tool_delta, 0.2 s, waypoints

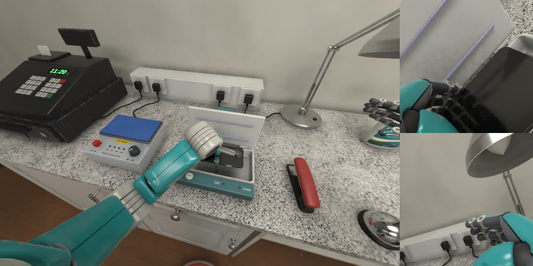R 304 155 196, -88 15 44, 43 -13 89, 63, tips 10 -8 81, 14 69 82, 3 70 83, -8 70 80, -19 69 68. L 55 358 273, 14 99 -2, -24 1 -97, 63, tips 11 7 81, 14 -72 81, 2 -72 81, -9 -72 80, -18 -66 69. Camera 423, 0 70 71, 100 0 0

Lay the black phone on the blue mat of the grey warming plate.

R500500500 L499500499500500500492t499486502i500515504m500503501r501505501l500500500
